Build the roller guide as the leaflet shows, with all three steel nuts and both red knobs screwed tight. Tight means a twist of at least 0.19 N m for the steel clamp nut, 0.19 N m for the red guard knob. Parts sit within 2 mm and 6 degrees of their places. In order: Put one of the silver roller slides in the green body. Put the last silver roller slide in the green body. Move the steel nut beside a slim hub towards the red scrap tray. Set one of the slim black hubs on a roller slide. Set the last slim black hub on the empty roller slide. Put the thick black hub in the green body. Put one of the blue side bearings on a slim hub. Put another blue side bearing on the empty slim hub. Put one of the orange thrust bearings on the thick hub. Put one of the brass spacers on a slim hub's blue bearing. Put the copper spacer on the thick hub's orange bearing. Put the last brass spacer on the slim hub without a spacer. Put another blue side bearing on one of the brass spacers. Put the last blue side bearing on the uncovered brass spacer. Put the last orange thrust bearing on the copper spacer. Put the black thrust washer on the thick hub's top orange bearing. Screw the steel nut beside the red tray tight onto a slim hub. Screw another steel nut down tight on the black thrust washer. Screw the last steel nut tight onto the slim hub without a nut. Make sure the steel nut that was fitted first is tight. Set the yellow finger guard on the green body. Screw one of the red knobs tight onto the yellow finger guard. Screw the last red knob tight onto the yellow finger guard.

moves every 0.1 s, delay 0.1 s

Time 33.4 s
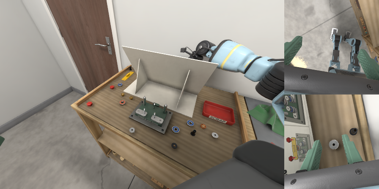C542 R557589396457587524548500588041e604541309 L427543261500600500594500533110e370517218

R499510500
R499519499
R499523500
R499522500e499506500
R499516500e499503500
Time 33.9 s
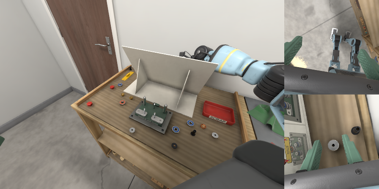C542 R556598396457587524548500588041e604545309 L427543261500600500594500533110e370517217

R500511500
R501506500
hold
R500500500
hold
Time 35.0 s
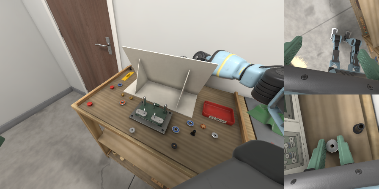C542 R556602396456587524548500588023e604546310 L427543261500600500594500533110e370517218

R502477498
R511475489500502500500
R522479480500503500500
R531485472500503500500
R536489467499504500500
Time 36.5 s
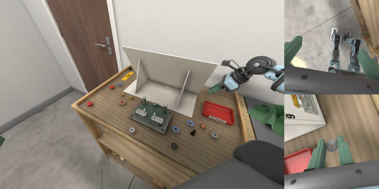C542 R596594360461586531562500578023e641545269 L427543261500600500594500533110e370517218

hold
R500500500
R500502500
R500509501
R500516501
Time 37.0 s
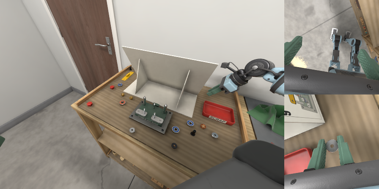C542 R596596360461586531562500578023e641545269 L427543261500600500594500533110e370517218

R500517500
R500512500
R500506501
R500504500
hold
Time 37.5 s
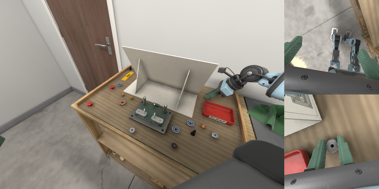C542 R596602360461586531562500578023e641545270 L427543261500600500594500533110e370517218

hold
R500501500500500500514
R500501500500500500511
hold
hold
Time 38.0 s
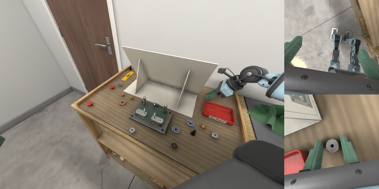C542 R596602360461586531562500578034e641545270 L427543261500600500594500533110e370517218

R500498500
R500488500
R500478500
R498479504504497505500
R496485508507494510500
R494488514509493512500
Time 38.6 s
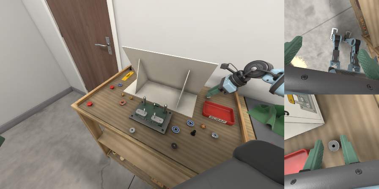C542 R595594361455583533560500580034e641545269 L427543261500600500594500533110e370517218

R492485520509493512500
R488476529506494510500
R484469536504497506500
R474475539502504502500e481491533 Le500501500
R467487539500510500500
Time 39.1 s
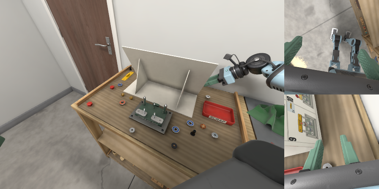C542 R588583375439570538553500585034e635543280 L427543261500600500594500533110e370517217

R463493541499513498500
R463500540498514497500
R464504540498516497500
R466506539498517497500
R469508538498516497500
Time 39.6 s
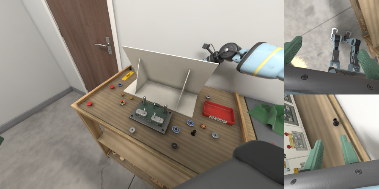C542 R569581397453573549572500569034e618538299 L427542261500600500594500533110e370517217

R473510537497514498500e456493532
R483516527498510498500
R491518516499506499500
R498514506
R500505501
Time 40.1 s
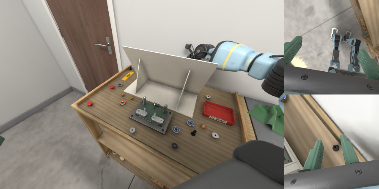C542 R559588411465577553584501555034e603538309 L427543261500600500594500533110e370517217

hold
hold
R501510500501500500494
R502520499
R502525498
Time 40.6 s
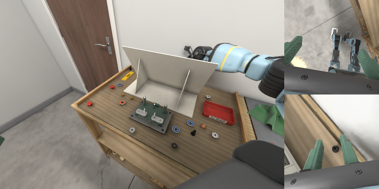C542 R559591411465576554584500555028e604540309 L427543261500600500594500533110e370517218

R501524499
R500519499
R500512499
hold
R500501500
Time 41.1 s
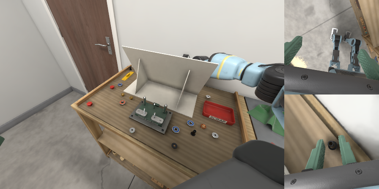C542 R559601411465576554584500555028e604544309 L427543261500600500594500533110e370517217

hold
hold
R500500500500500499472
hold
hold
hold
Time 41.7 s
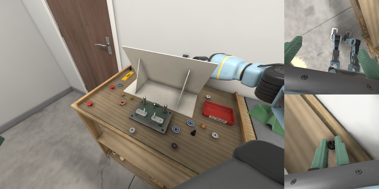C542 R559601411465576554584499555011e604544310 L427543261500600500594500533110e370517218

hold
hold
R500493501
R500482501
R506472494
R516467482500501501500
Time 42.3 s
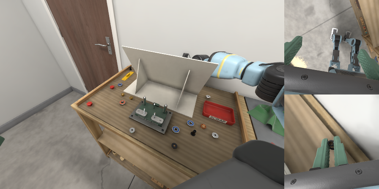C542 R559596411465576554584499555010e606541308 L427543261500600500594500533110e370517217

R525468473
R529476466
R531481463
R534482462499499500500
R534482461498497499500
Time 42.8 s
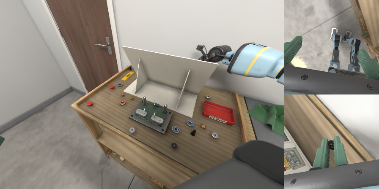C542 R574581394465576555584500554010e626537291 L427543261500600500594500533110e370517217

R534483460497495498500
R530484458497494498500
R524486454497493499500
R514489450498493499500
R504491447499493500500
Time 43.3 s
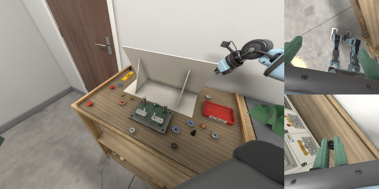C542 R590573371462579549579499562010e640543271 L427543261500600500594500533110e370517217

R495493446499492500500e514518465 Le500500500
R488495448499492500500e509519471
R481497449499491500500
R475498449498489498500
R471498451496487497500
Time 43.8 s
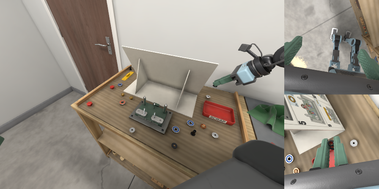C542 R584570342456579543569499572010e645551255 L427543261500600500594500533110e370517217

R467497454495485496500
R462497460496484496500
R455498466496483496500
R450498474497483496500
R448498483498485498500
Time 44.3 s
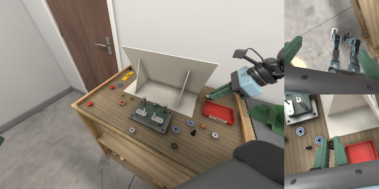C542 R563568321453585525546500589010e644546262 L427543261500600500594500533110e370517218

R447498492500487500500
R447499499500489502500
R446500503501493504500
R446501506501496505500
R445502507502498505500e469481538
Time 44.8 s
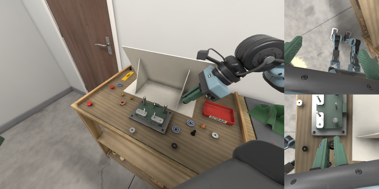C542 R534568318448584515528500596010e632536284 L427543261500600500594500533110e370517217

R444503509502501506500
R446504510502503506500
R448508509502504506500
R460512507502504505500
R478517504501503504500e484501512
